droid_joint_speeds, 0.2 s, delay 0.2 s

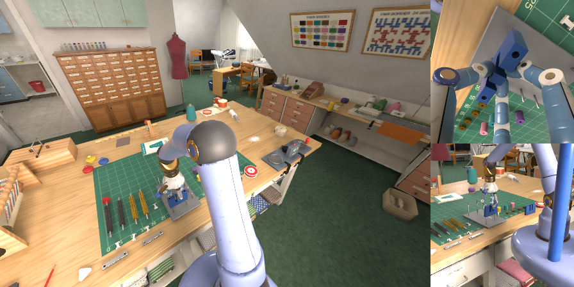R joints 10 24 16 109 -9 48 7, 490 22 119, 0 0 -100, 100 7 0, 13, tips 0 -19 146, 12 6 144, -10 6 144. Torso joints 590. Camera 15 106 749, 68 -42 -60, -52 -85 0

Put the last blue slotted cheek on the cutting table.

[0.01, -0.08, 0.01, -0.05, 0.04, 0.13, -0.02, 1.00, 0.000, 0.000, 0.000, 0.000, 0.000, 0.000, 0.000, 0.000, 0.000, 0.000]
